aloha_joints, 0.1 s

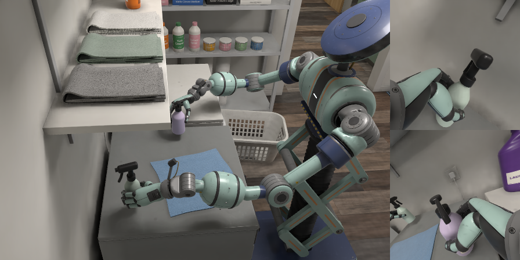R joints 35 42 -30 96 69 -42 52, 647 -173 101, 14 84 -52, 99 -16 0, 52, tips 15 13 124, 21 79 125, 3 81 125, -13 79 121. L joints 51 13 -8 58 30 -42 56, 836 235 110, 53 -68 -51, -78 -62 1, 48, tips 15 -15 125, 21 -77 125, 3 -78 126, -13 -76 121. Torso joints 388. Camera 721 1072 1036, -9 -78 -62, -99 10 2
[0.888, 0.224, -0.148, 1.010, 0.516, -0.737, 0.977, 0.50, 0.015, -0.015, 0.125, 0.021, -0.077, 0.125, 0.003, -0.078, 0.126, -0.013, -0.076, 0.121, 0.611, 0.727, -0.517, 1.673, 1.196, -0.740, 0.916, 0.54, 0.015, 0.013, 0.124, 0.021, 0.079, 0.125, 0.003, 0.081, 0.125, -0.013, 0.079, 0.121, 0.388]

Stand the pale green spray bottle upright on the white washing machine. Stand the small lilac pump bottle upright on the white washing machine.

[0.885, 0.226, -0.148, 1.018, 0.515, -0.740, 0.980, 0.35, 0.017, -0.046, 0.116, 0.020, -0.058, 0.121, 0.004, -0.067, 0.123, -0.012, -0.072, 0.121, 0.610, 0.729, -0.515, 1.678, 1.196, -0.741, 0.918, 0.39, 0.017, 0.046, 0.116, 0.020, 0.060, 0.122, 0.004, 0.070, 0.123, -0.012, 0.075, 0.121, 0.389]
